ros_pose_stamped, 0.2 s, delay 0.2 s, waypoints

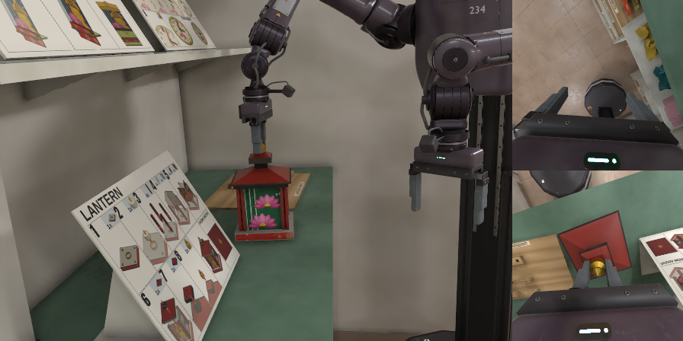R 503 -356 228, 0 -1 -100, 88 47 0, 27. L 503 144 160, 0 0 -100, 0 -100 0, 110. Base. Camera 1336 541 479, -65 -72 -25, -73 68 -7
right_pose: {position: {x: 0.5035, y: -0.3564, z: 0.2282}, orientation: {x: 0.514, y: 0.858, z: -0.002, w: 0.003}}
right_gripper: {position: 0.0267}
left_pose: {position: {x: 0.5030, y: 0.1439, z: 0.1599}, orientation: {x: -1.000, y: 0.000, z: 0.001, w: 0.000}}
left_gripper: {position: 0.1100}
base: {forward: 0.0000, left: 0.0000, turn_left: 0.000}

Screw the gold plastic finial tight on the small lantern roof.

right_pose: {position: {x: 0.5028, y: -0.3564, z: 0.2280}, orientation: {x: 0.654, y: 0.756, z: -0.002, w: 0.002}}
right_gripper: {position: 0.0000}
left_pose: {position: {x: 0.5031, y: 0.1446, z: 0.1597}, orientation: {x: -1.000, y: 0.000, z: 0.001, w: 0.000}}
base: {forward: 0.0000, left: 0.0000, turn_left: -0.001}
